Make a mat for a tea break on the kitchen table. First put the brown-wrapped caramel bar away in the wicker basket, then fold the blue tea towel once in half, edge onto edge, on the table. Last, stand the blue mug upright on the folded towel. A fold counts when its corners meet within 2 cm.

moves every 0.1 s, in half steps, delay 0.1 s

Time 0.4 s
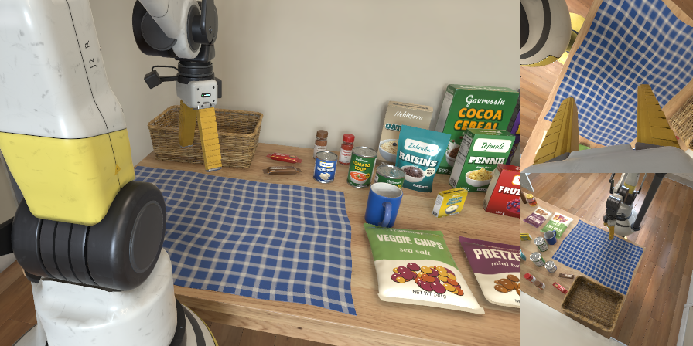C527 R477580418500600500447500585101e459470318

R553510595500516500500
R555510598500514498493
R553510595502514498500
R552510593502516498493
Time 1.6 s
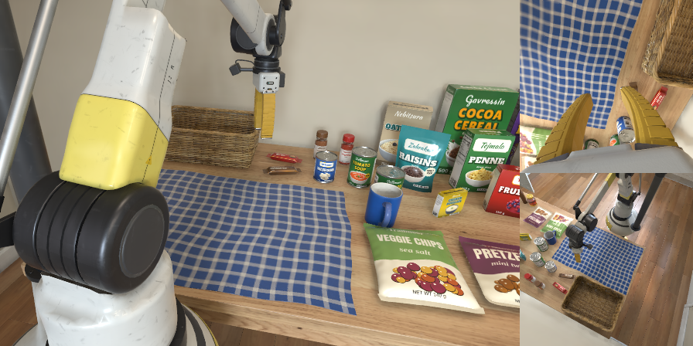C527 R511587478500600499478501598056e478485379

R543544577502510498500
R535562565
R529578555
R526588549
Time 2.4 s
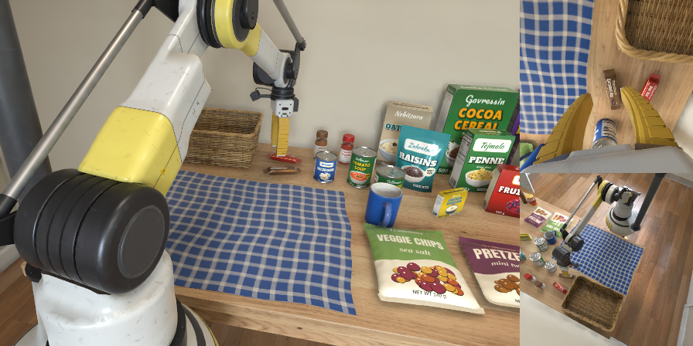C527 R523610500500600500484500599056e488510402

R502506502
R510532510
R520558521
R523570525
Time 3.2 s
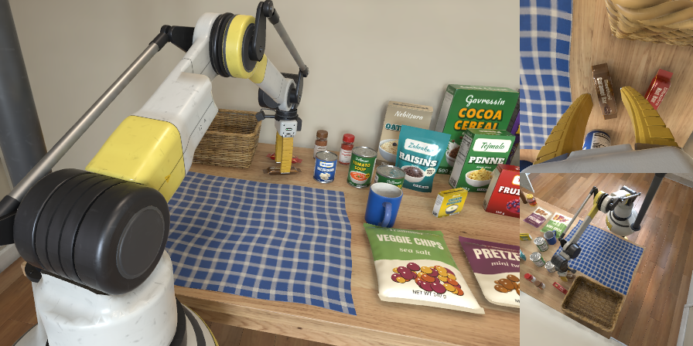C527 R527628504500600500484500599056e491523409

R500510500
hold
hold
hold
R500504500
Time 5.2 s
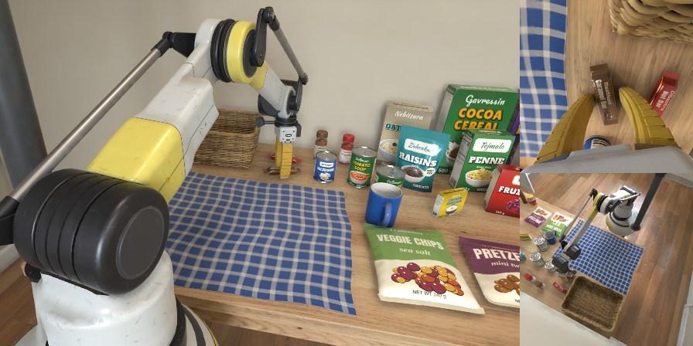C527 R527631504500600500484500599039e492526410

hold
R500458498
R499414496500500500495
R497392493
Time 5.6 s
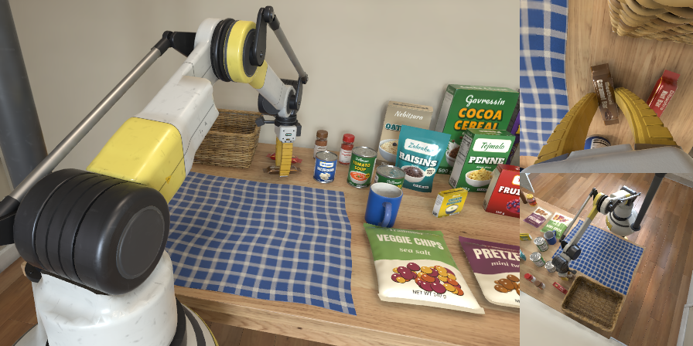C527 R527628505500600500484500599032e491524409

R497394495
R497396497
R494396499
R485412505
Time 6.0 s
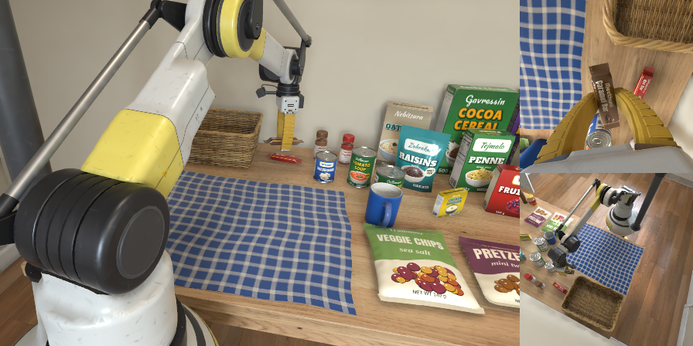C527 R527605503500600500484500599027e489513403

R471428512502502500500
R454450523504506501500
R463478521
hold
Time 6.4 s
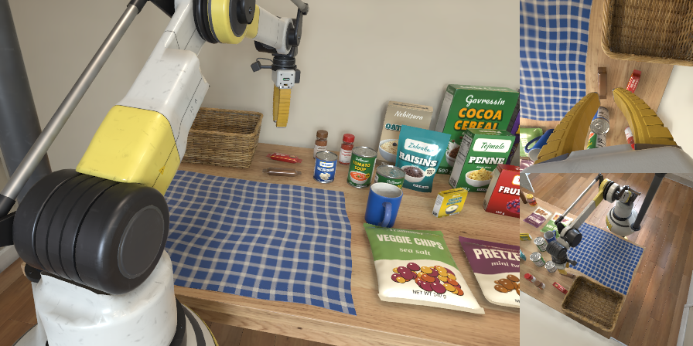C527 R521589506500600501486499599027e486508401

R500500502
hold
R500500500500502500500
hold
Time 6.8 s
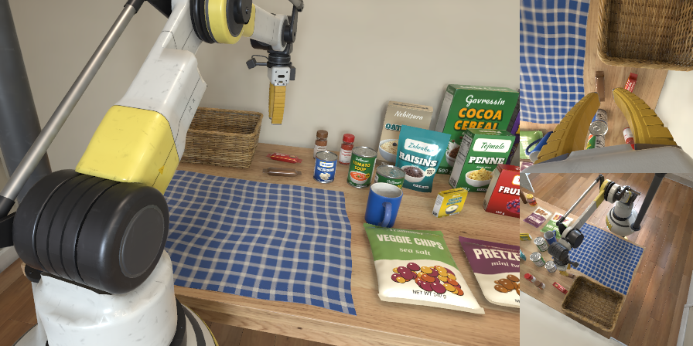C527 R519589507500600501486499599027e485508402

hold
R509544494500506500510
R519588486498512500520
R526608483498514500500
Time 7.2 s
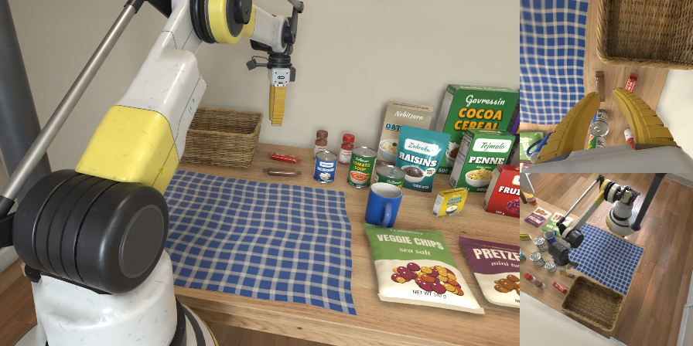C527 R520592506500600501489499599027e485509402

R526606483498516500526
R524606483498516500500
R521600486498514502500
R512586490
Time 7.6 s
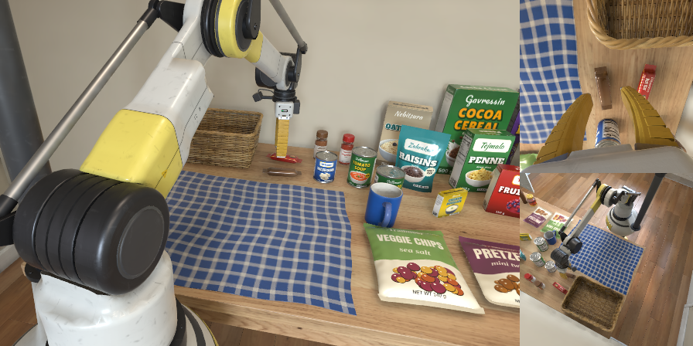C527 R525615503500600500500500600056e489515405

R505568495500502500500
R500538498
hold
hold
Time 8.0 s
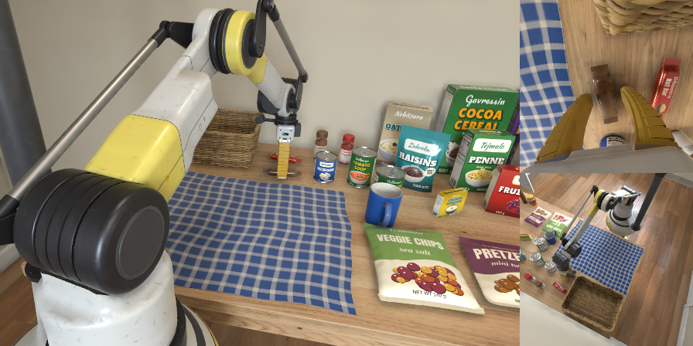C527 R527630502500600500503500600056e491522408

hold
R500500500500484500482
R500500500500470500500
R502500500500462500500
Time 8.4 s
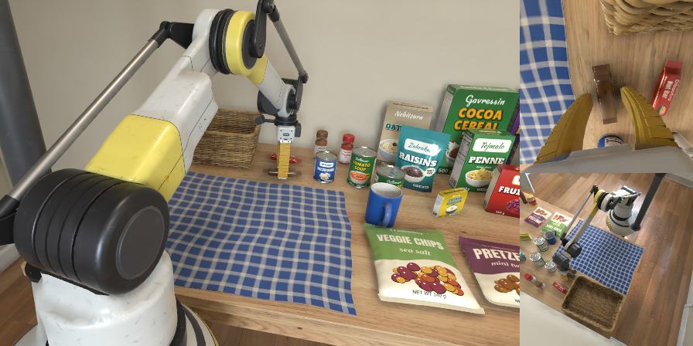C527 R527630501500600500496500600056e491522408

R502502498500462500500
R500502498500462500500
R500500498500464498500
R500500500507472487500
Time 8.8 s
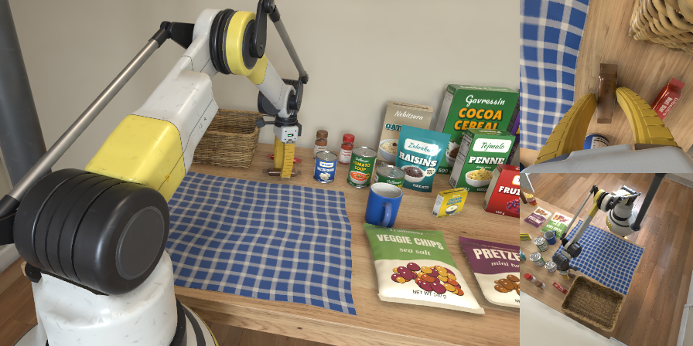C527 R527630501500600500468500595039e491522408

R500498500514484474500
R500496498517490469500
R500498498519492467500
R502498500519492467500
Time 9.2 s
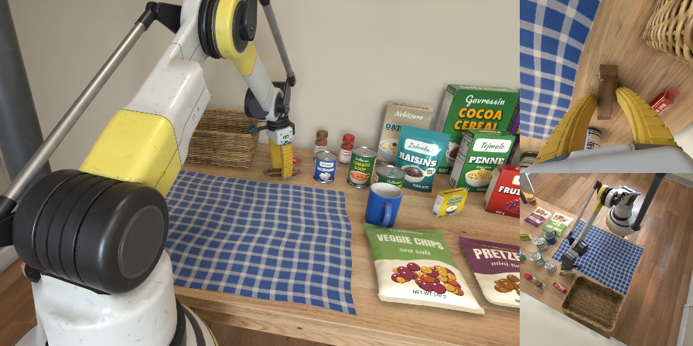C527 R527630501517598511456498590039e487515405

R500496500519492467500
R500496500517492467500
R500496500517490467500
R498496500519490467500
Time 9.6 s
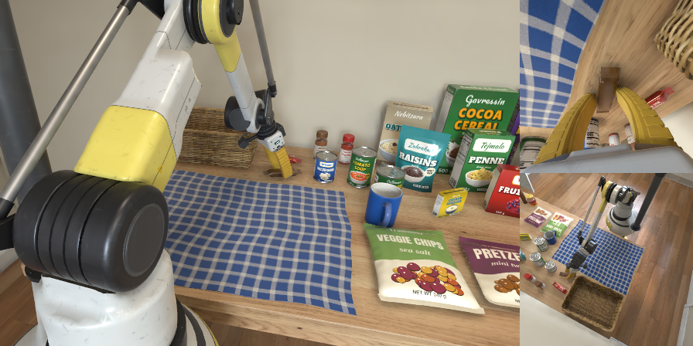C527 R528629501539589526450497586039e482509403

R500498500519492467500
R500498500517492467500
R500496500517492467500
R500496500519490467500
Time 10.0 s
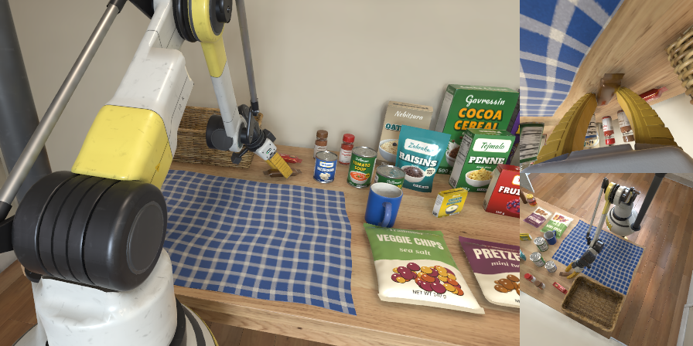C527 R528628501556573540443498582039e477508404

R498496500517492469500
R498498500510496482500
R498500500504498493500
hold
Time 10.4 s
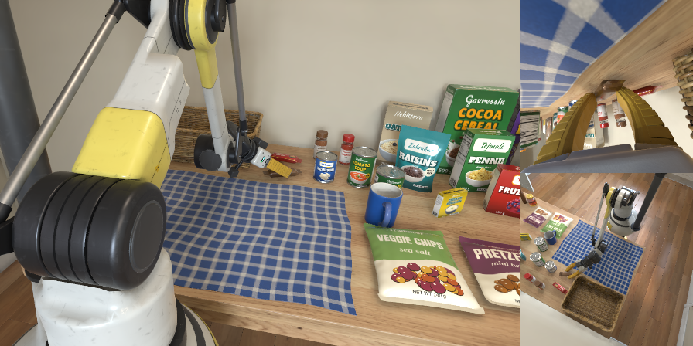C527 R527628501565558550439500579039e475512407

hold
R502500500500502500500
R502500500500512500500
R500502500500522500500
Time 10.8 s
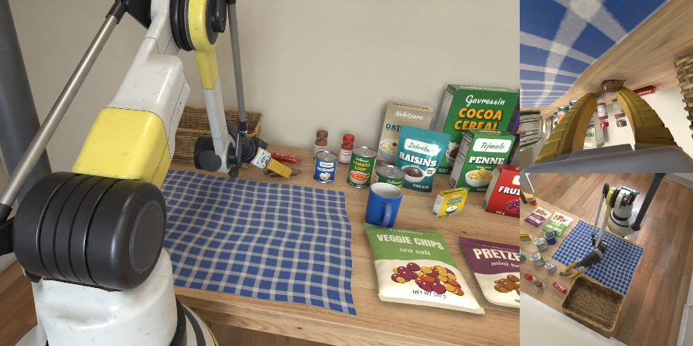C527 R528628501566557549440500580039e475512407

R498504500500526500500
R498504498500524500500
R500504500500516500500
R500506500
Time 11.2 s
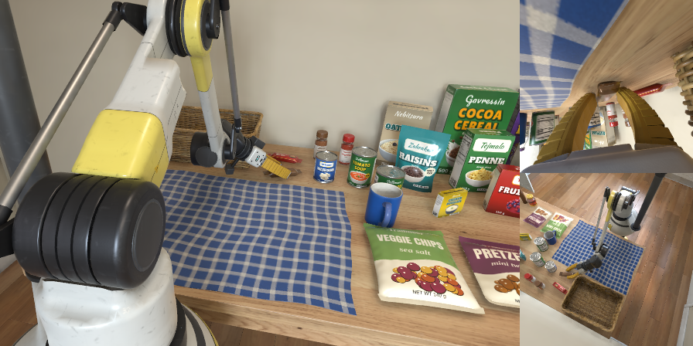C527 R527628501573557538454500589039e472515409

R500508500
R500508500
R498506500
R500500500
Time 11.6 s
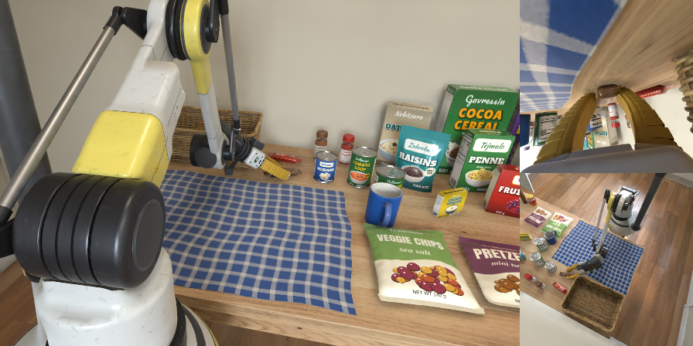C527 R527630501574557537456500590039e471517410

hold
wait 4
R500500500500500500489
hold
hold
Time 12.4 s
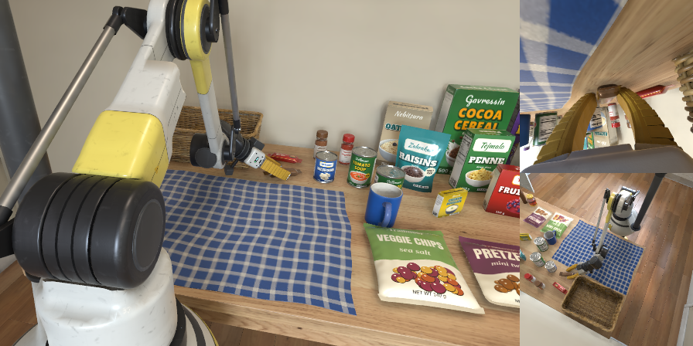C527 R527630501573557537456500590039e471517410

hold
hold
R498500500500500500495
hold
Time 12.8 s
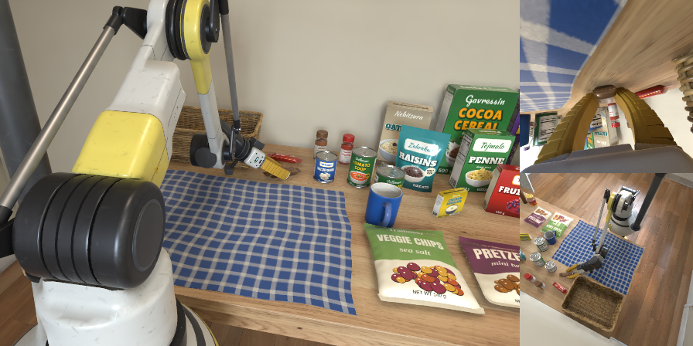C527 R527630501573557537456500590031e471517410

hold
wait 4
R506480493
R509456486500500502500
R505438485497502516500
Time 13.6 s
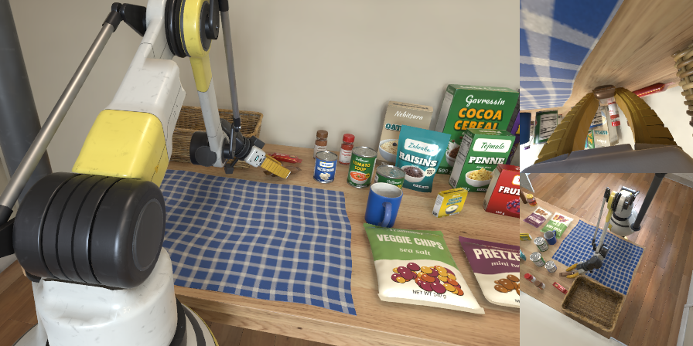C527 R528627500573557536456500590031e471516410

R500434490496506528500
R497430493496508536500
R493426494496508536500
R493428496494508536500
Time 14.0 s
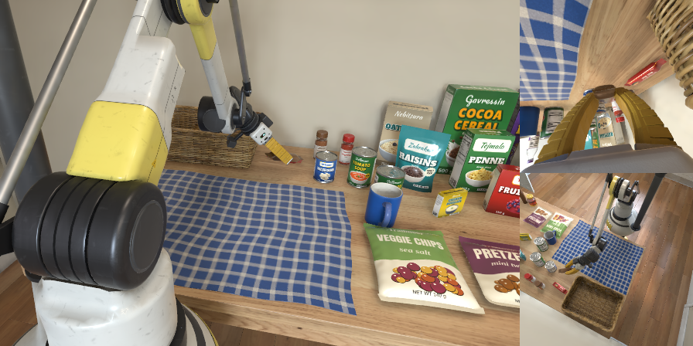C527 R528613498561573531460494592031e473501399

R493428496496508536500
R493428496496506536500
R491428496496506536500
R491428496496508538500
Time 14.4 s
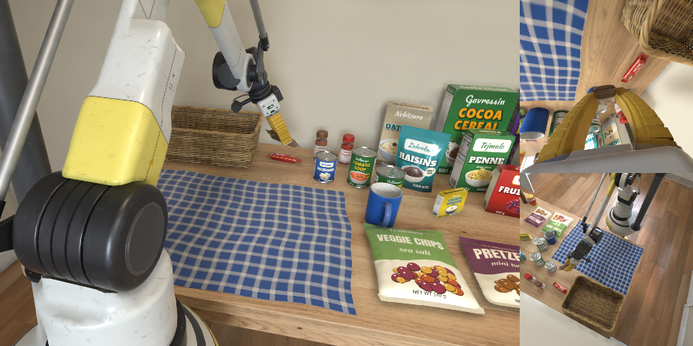C527 R526597497542587525468488594031e475492388

R488432497496508536500
R481440504496508536500
R469450512494508536500
R457462519494508538500
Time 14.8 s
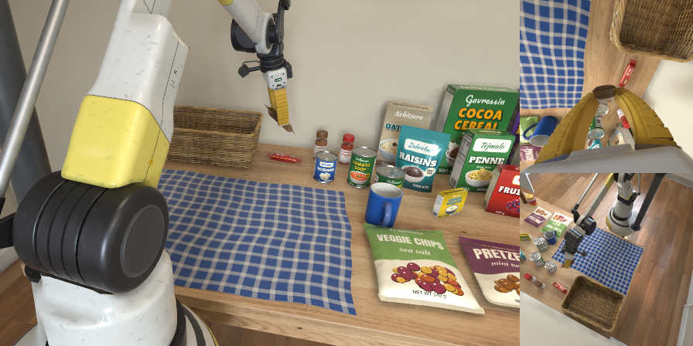C527 R522583497518596520478484596031e478488383

R444472525496508538500
R430484532496508538500
R420494540496508538500
R410502546496508538500
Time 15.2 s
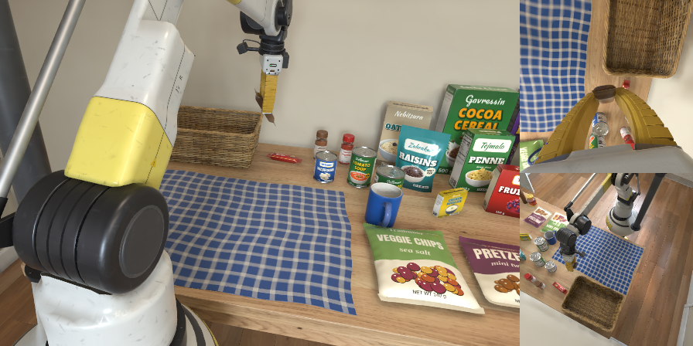C527 R509577502492598516489483598031e480492387

R408504546496508538500
R406504547496508538500
R408506548496508538500
R406506549496508538500
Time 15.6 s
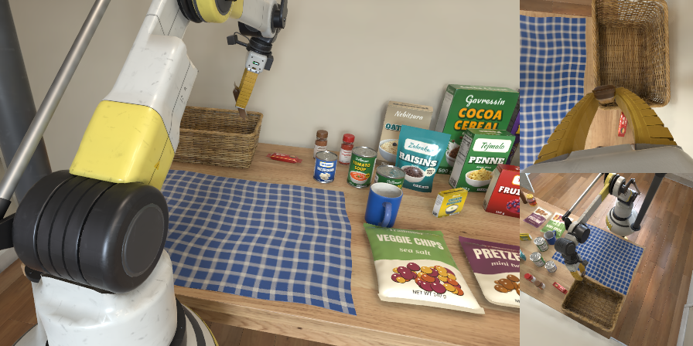C527 R490577512468594514499485599031e481500396

R406504547496508540500
R408504548496508540500
R408506548496508538500
R406506546496508538500
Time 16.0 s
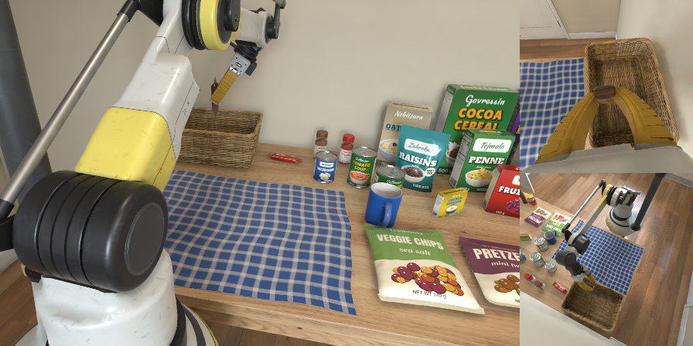C527 R470577522444582513508490599031e480511405

R408506546496510538500
R419512542496510538500
R429524538496508536500
R445538529498506528500
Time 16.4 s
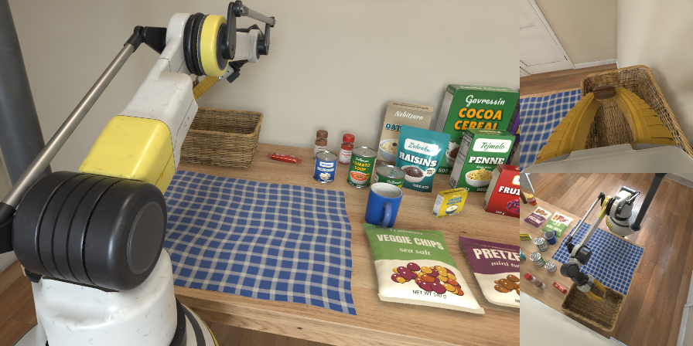C527 R452579531426565514516497599031e478524413

R456554523499504516500
R475570513499502506500
R489580506
R498584502
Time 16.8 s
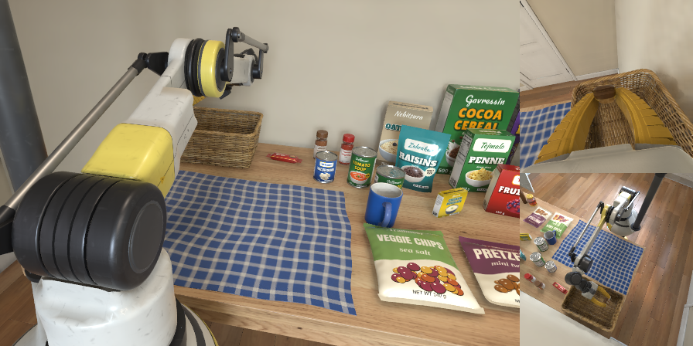C527 R444590535419557515518500598031e477535417

R498586500
R500588500
R500582500
R502550500
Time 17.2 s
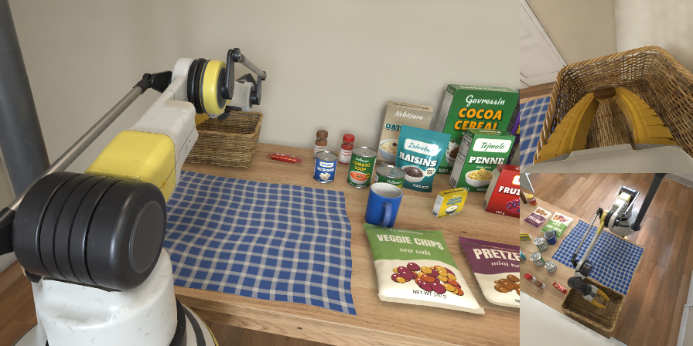C527 R444609535419557515518500598031e477544420

hold
hold
hold
R511512498
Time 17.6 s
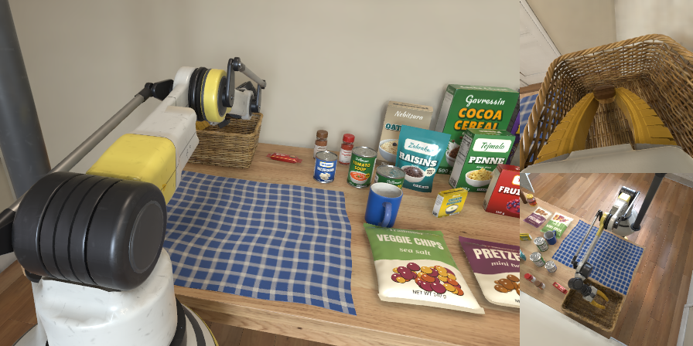C527 R444613535419557515518500598031e478548420

R523524497
R534524495
R538518494
R538516494498500491500
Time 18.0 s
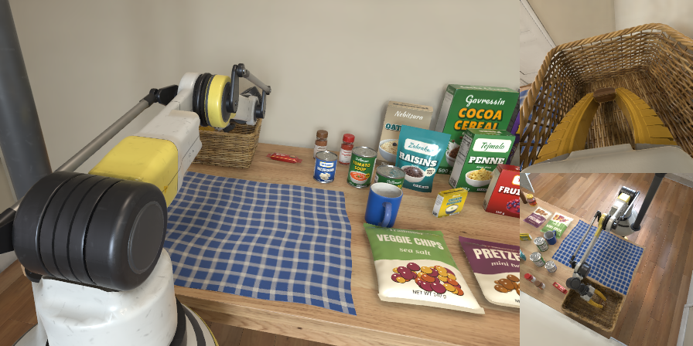C527 R449617534419557515518500598031e480551420

R538518496496500481500
R531518496496500472500
R528520496495500466500
R524522495494500462500
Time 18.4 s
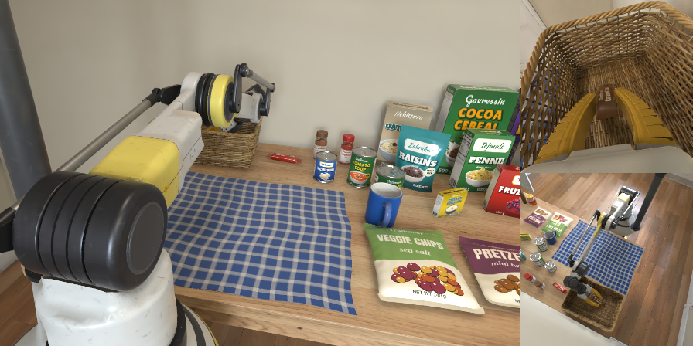C527 R457621533428568514518500598030e481550420

R519520498494500462500
R515518499493500464500
R511518498493500464500
R509518498494500462500
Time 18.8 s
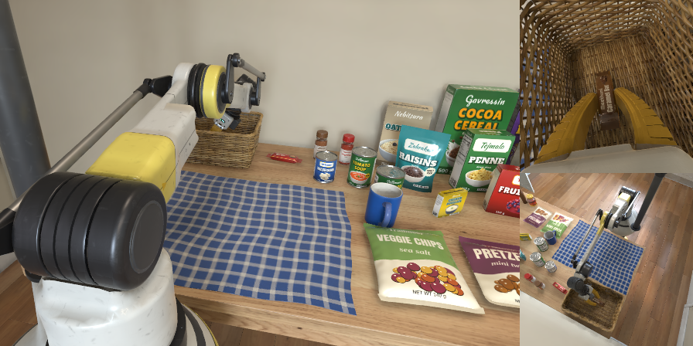C527 R461625533448585510518500598031e477546420

R508516500493500464500
R504510501497500477500
hold
R500500500
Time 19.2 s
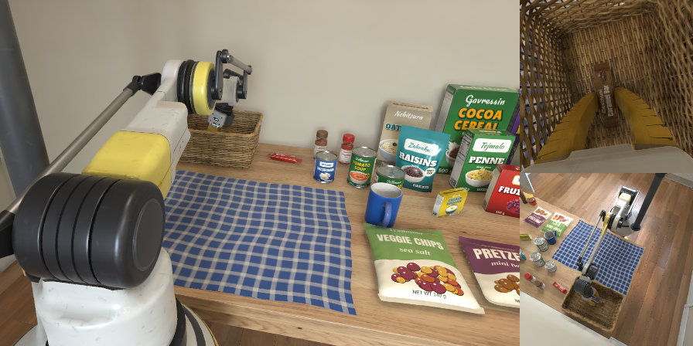C527 R462628533466594506518500598032e472545421

hold
R500500500500500500519
hold
hold
hold
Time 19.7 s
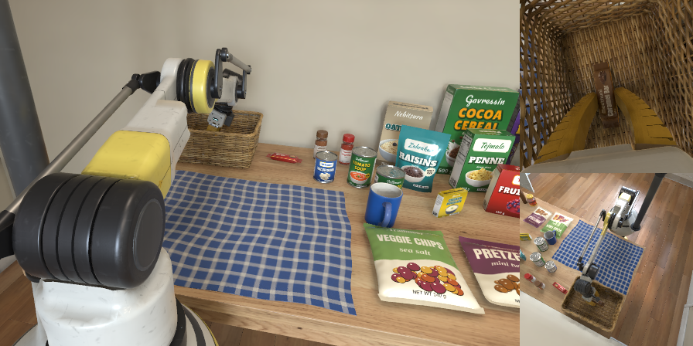C527 R462628533466594507518499598032e472544420

hold
hold
hold
hold
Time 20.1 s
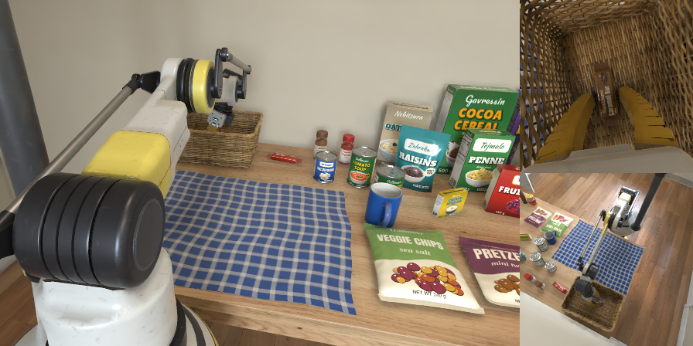C527 R462628533466594507518499598050e472544420

R499454496
R496406491
R495384485
R495388487
